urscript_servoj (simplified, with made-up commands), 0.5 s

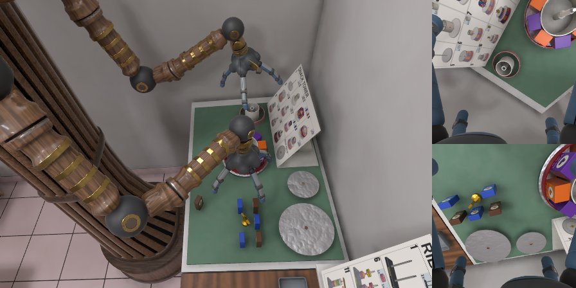R joints 44 35 -85 94 35 -96 14, 614 -121 225, -1 0 -100, 86 51 -1, 195, tips 0 -125 170, 125 0 169, 0 125 169, -125 0 170. L joints -9 14 13 107 -4 -105 70, 676 269 336, 25 3 -97, -24 -97 -9, 195, tips 0 136 163, 121 0 174, 0 -121 173, -136 0 163. Torso joints 665. Base. Camera 602 -698 1195, -8 60 -79, 100 1 -9
right: servoj([0.7614, 0.6137, -1.4761, 1.6351, 0.6156, -1.6822, 0.2369])
right: rq_move(0)
right: set_thumb([0.000, -0.125, 0.170])
right: set_index([0.125, 0.000, 0.169])
right: set_middle([0.000, 0.125, 0.169])
right: set_ring([-0.125, 0.000, 0.170])
left: servoj([-0.1521, 0.2371, 0.2216, 1.8705, -0.0665, -1.8406, 1.2220])
left: rq_move(0)
left: set_thumb([0.000, 0.136, 0.163])
left: set_index([0.121, 0.000, 0.174])
left: set_middle([0.000, -0.121, 0.173])
left: set_ring([-0.136, 0.000, 0.163])
set_torso([0.665])
set_base([0.000, 0.000, 0.0000])

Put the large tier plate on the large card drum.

right: servoj([0.6197, 0.8032, -1.3046, 1.3327, 0.7644, -1.5872, 0.0661])
right: rq_move(1)
right: set_index([0.124, 0.000, 0.170])
right: set_ring([-0.125, 0.000, 0.169])
left: servoj([-0.0579, 0.3017, 0.2637, 1.8531, -0.0642, -1.8859, 1.0884])
left: set_index([0.121, 0.000, 0.173])
set_base([0.000, 0.000, 0.0002])
